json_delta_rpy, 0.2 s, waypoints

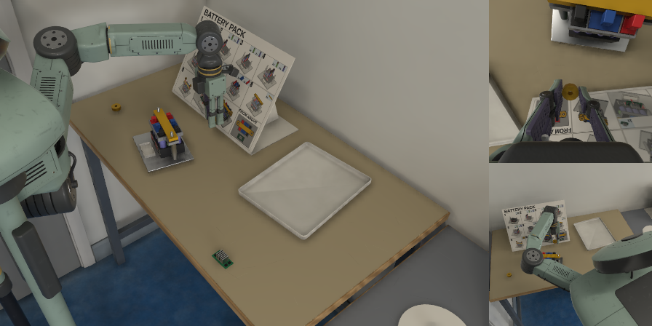R 762 9 94, 0 0 -100, 37 93 0, 28. Base. Camera -98 -732 925, 60 44 -67, 59 -81 0

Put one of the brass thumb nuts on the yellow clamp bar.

{"arm": {"position": {"x": -16.7, "y": 5.1, "z": 34.4}, "rotation": {"roll": 0.1, "pitch": 0.0, "yaw": 16.9}, "grip": 0.01}, "base": {"forward": -0.1, "left": -0.2, "turn_left": 0.0}}
